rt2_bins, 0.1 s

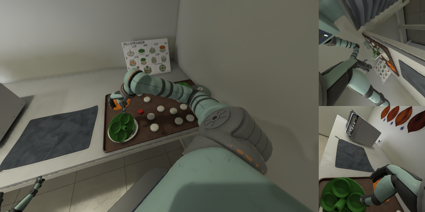R 422 -143 1175, 2 19 -98, 95 30 8, 48, tips 13 9 104, 18 69 105, 3 69 105. L 369 224 1140, 90 -38 -21, 39 92 0, 81, tips 13 10 103, 18 -89 104, 3 -90 105. Base. Head -44 47. Camera 53 -54 1550, 49 -47 -73, -69 -72 1

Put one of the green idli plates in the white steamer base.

0 127 127 128 121 123 139 104 128 128 128 128 128 128 128 128 128 128 128 128 128 128 128 0 128 128 128 128 128 128 128 128 128 128 128 128 128 128
